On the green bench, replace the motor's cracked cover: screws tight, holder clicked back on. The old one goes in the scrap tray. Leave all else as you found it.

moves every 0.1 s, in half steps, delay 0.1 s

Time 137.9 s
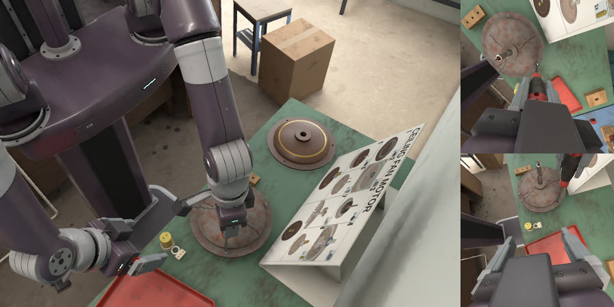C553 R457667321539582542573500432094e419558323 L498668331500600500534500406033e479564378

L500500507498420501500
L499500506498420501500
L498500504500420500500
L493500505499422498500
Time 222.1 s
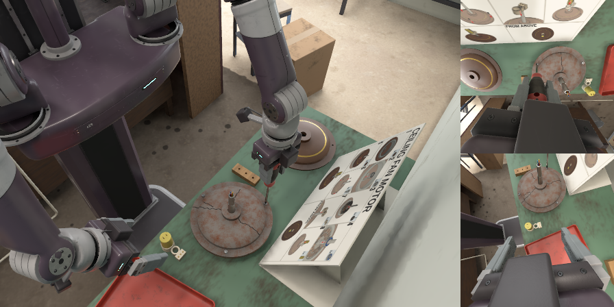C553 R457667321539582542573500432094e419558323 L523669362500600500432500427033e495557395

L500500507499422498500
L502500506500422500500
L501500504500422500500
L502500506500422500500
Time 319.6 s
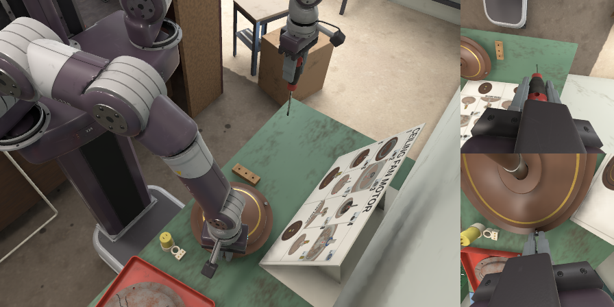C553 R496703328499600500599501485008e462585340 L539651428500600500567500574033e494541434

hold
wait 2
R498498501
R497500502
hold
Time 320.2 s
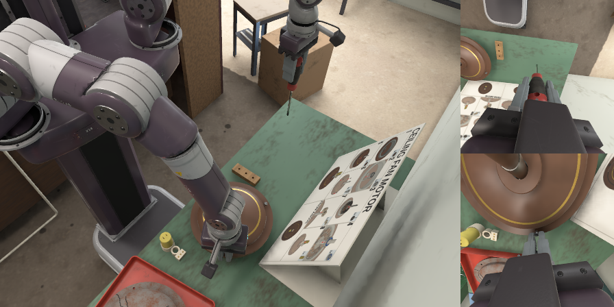C553 R496703328499600500599501485008e462586340 L539651428500600500567500574033e494541434

hold
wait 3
R497500499
R497502499
R497504499
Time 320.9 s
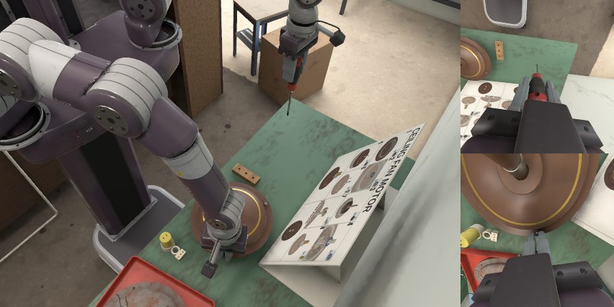C553 R496704328499600500599501485008e463586340 L539651428500600500567500574033e494541434

R497504499
hold
hold
hold
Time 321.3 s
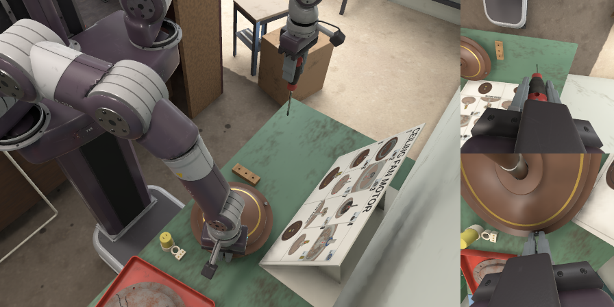C553 R496705328499600500599501485008e463587340 L539651428500600500567500574033e494541434

R497498499500500500514
R497498499500500500511
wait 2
R497496499
R497492499
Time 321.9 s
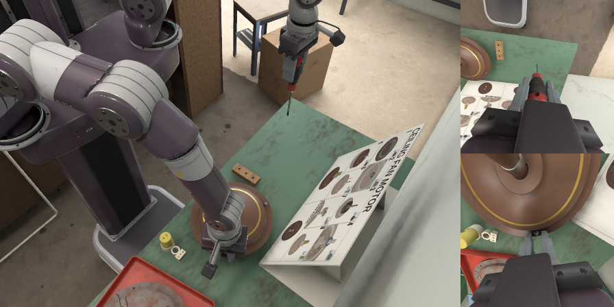C553 R496705328499600500599501485019e463587340 L539651428500600500567500574033e494541434

R497486499
R497478499
R494472499502502499507
R491466497500506500500
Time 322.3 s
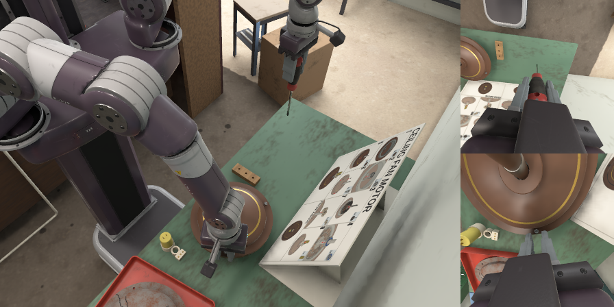C553 R496701328500600500599500485019e462583340 L539651428500600500567500574033e494541434

R484458491500510500517
R475450488500514500500
R466446490506516498509
R459450490514520493500
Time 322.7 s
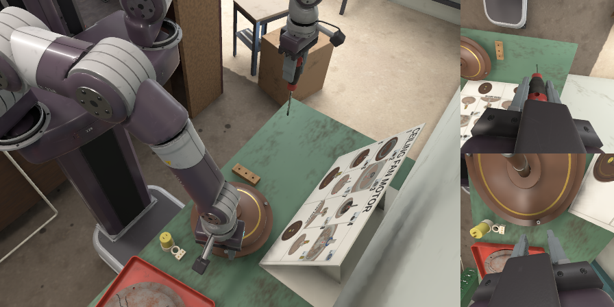C553 R492692326500600501597500477049e457573339 L539651428500600500567500574033e494541434

R453458491522520490508
R448464492524520488500
R448466492524520488508
R447466493524520488500
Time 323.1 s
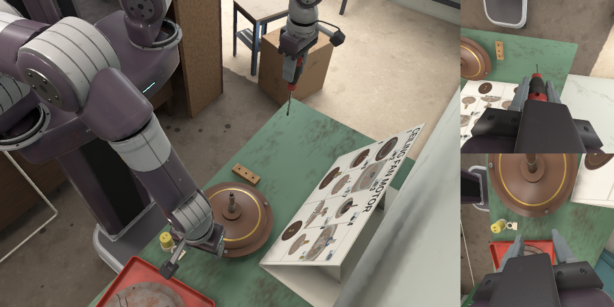C553 R482683324509599514593497462065e447565332 L539651428500600500567500574033e494541434

R445468494524520488508
R446468496524520488500
R448468495524520488508
R447468490524520488500
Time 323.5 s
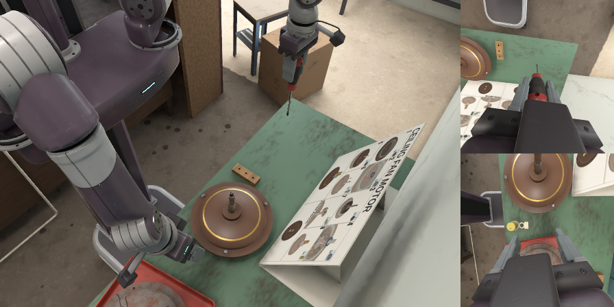C553 R471676323521593528586496448081e434560326 L539651428500600500567500574033e494541434

R446468489524520488509
R447466490522520490500
R454470493520516491504
R464476498516512491500
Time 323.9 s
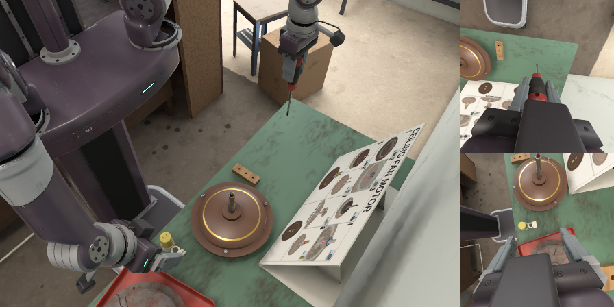C553 R461669321534586539577498436094e423557321 L539651428500600500567500574033e494541434

R477484499511508495500
hold
hold
hold
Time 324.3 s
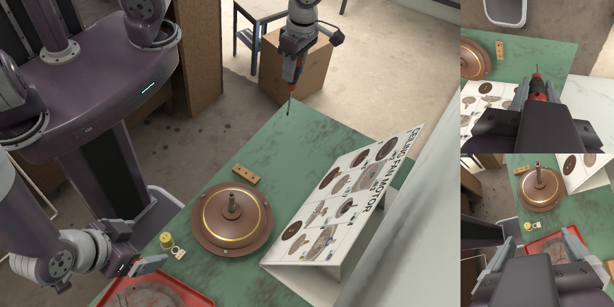C553 R457667320539582542573500432094e420557320 L539651428500600500567500574033e494541434

hold
hold
L485498489500506500500
L467498474500514500500
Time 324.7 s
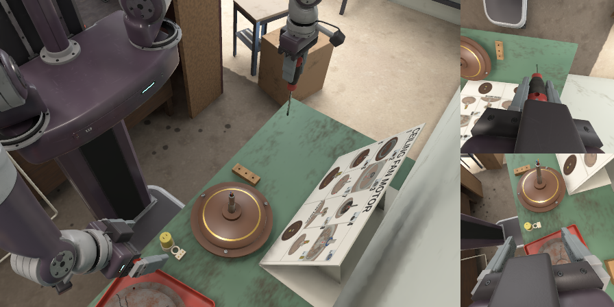C553 R457667320539582542573500432094e420557320 L538651427500600500568500573033e494541433

L450500457500522500500
L438502446500528500500
L433502442498530501500
L430502441498530501500
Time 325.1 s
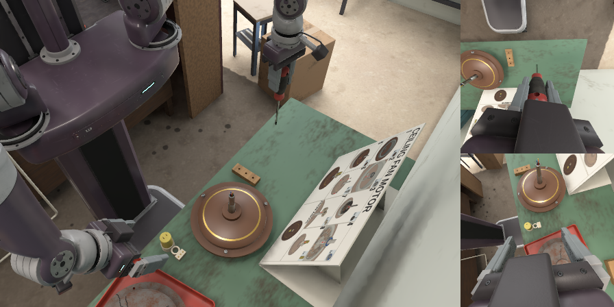C553 R457667320539582542573500432094e420557320 L526652416500600501580499559033e487538428

L431502443498530501500
L428504443498532501500
L428504442498532501500
L428502442498530501500
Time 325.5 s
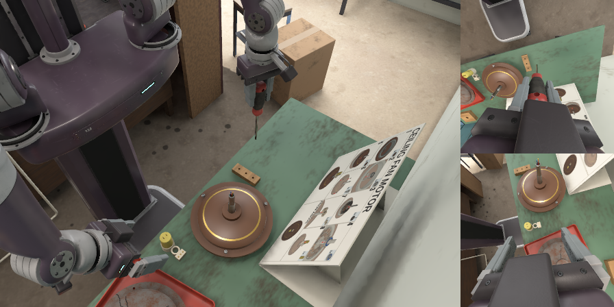C553 R457667320539582542573500432094e420557320 L512653404501600501592499539033e480537423

L430502444497530502500
L431504443497530502500
L432510440498530501500
L437516437498532501500
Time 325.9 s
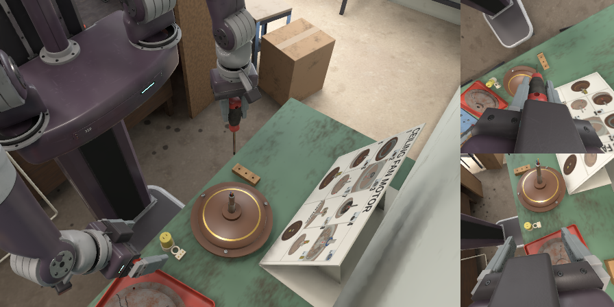C553 R457667320539582542573500432094e420557320 L497655391501600501598499518033e473537417

L437520434498532501500
L438522436498530501500
L443528442497526502500
L451532447498520504500
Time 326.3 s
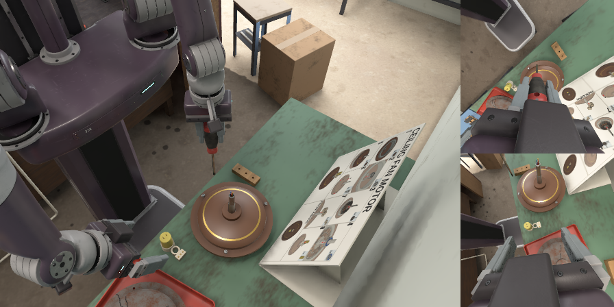C553 R457667320539582542573500432094e420557320 L485660378501600501600499497033e470541406

R498498504 L465532461
L478530479498504501500
L490518492
hold
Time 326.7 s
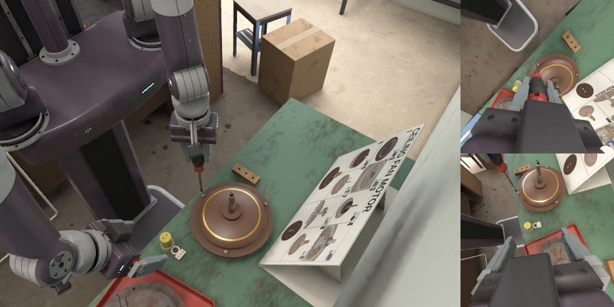C553 R457667320539582542573500432094e420557320 L480666372500600500600500492033e469545399

L499500503
hold
hold
L503498501
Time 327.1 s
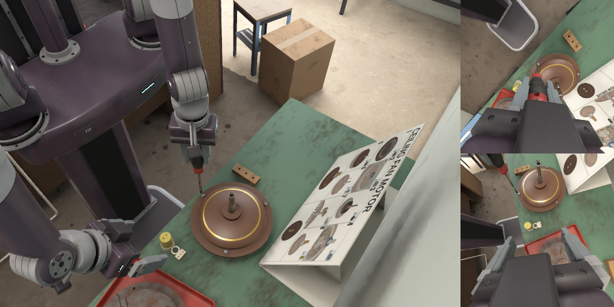C553 R457667320539582542573500432094e420557320 L480666372500600500600500492033e469546399

L506500498
L507502500
L506502501
hold
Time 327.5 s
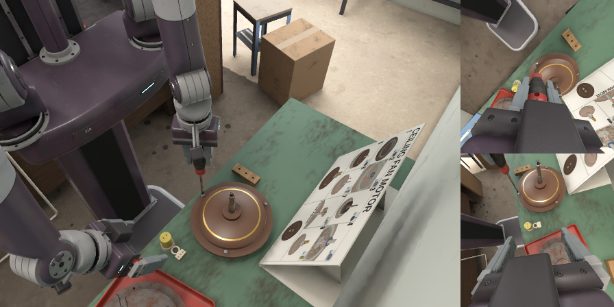C553 R457667320539582542573500432094e420557320 L481667371500600500600500492033e470546398

hold
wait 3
L501498504
hold
L501500504
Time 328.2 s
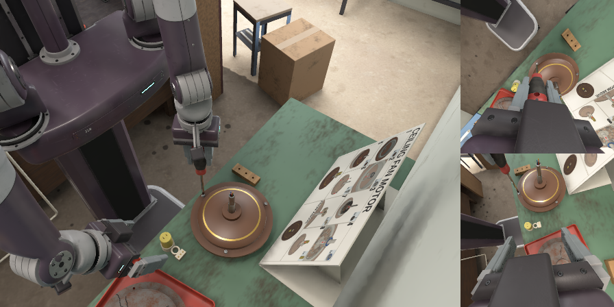C553 R457667320539582542573500432094e420557320 L481667371500600500600500492033e470546399

hold
L499498503
hold
L497502502
L497508502
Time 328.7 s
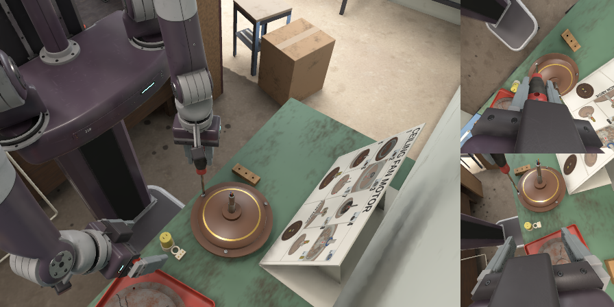C553 R457667320539582542573500432094e420557320 L481667372500600500600500492033e470546398

L498510501
L500508500500502500500
L501504502500516500500
L499504503499534498500
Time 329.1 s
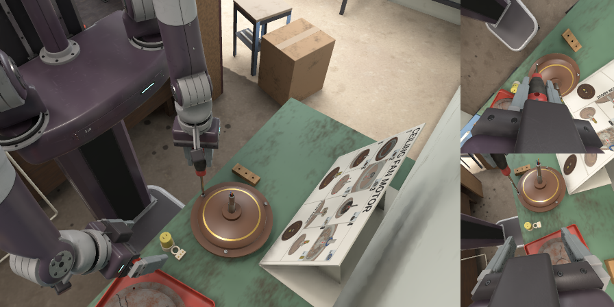C553 R457667320539582542573500432094e420557320 L481669371500600500599500490033e470547397

L499504503499554498500
L503504501500570500500
L506504498501578502500
L503504501500578500500
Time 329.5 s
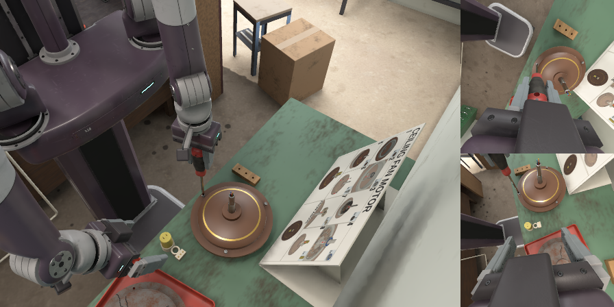C553 R457667320539582542573500432094e420557320 L482669371500600500587500450033e471548397

L501504502499578498500
L500502500499580498500
L502502499500580500500
L502502499500578500500
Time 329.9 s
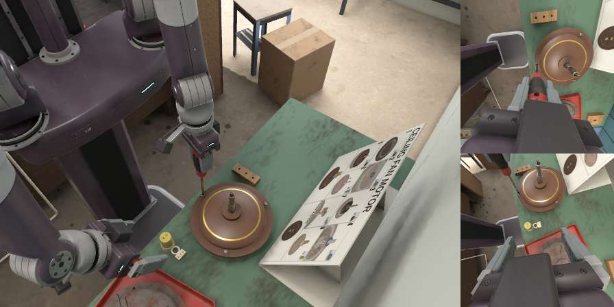C553 R457667320539582542573500432094e420557320 L482669370500600500545500411033e471548397

L502504499500578500500
L502504499500580500500
L501504497500580500500
L497502499499580498500
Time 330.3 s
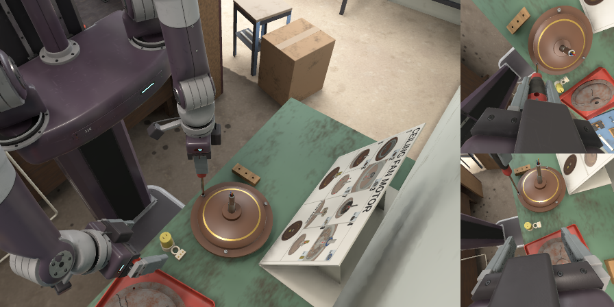C553 R457667320539582542573500432094e420557320 L482669369499600500489500401033e471548396

L497502499499578498500
L497502499500578500500
L497502499500580500500
L497502499500580500500
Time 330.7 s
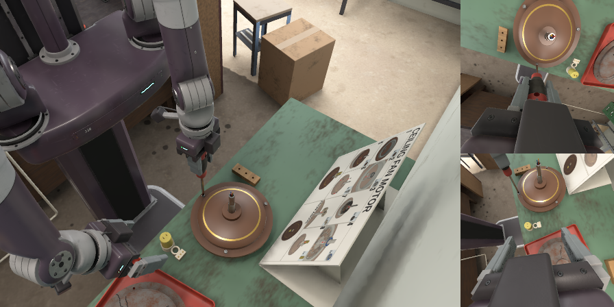C553 R457667320539582542573500432094e420557320 L482669369500600500437500423033e471548396

L494502502499580498500
L495502503499578498500
L497502502500578500500
L496502505500580500500
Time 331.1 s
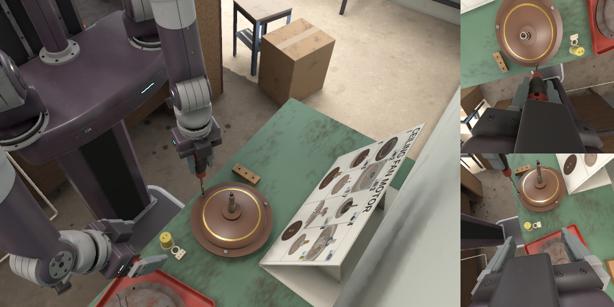C553 R457667320539582542573500432094e420557320 L481669368500600499405500470033e470548396

L496502505500580500500
L495502503502580499500
L495502503502578499500
L497502507500578500500
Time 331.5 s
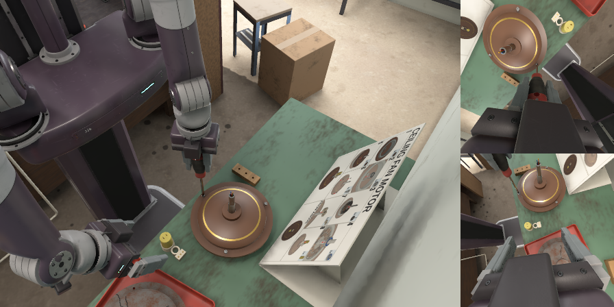C553 R457667320539582542573500432094e420557320 L480669368500600500404500527033e469548396

L497502507500580500500
L497502509499580498500
L497502509499580498500
L498502504502580499500
